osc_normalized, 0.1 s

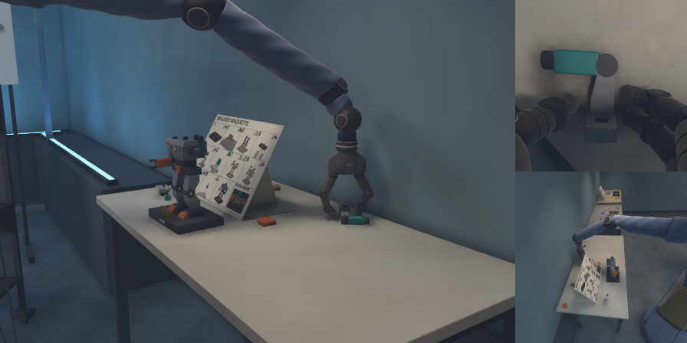R 271 -1173 25, -1 -1 -100, -4 100 0, 50, tips 0 -37 177, 15 35 178, -15 36 178. Base. Camera -1107 -1105 437, 97 13 -21, 13 -99 0

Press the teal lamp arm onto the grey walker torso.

[0.001, 0.003, 0.001, 0.000, 0.000, 0.000, 0.34, 0.000, 0.000, 0.000, 0.000, 0.000, 0.000, 0.000, 0.000, 0.000, 0.000, 0.000, 0.000]
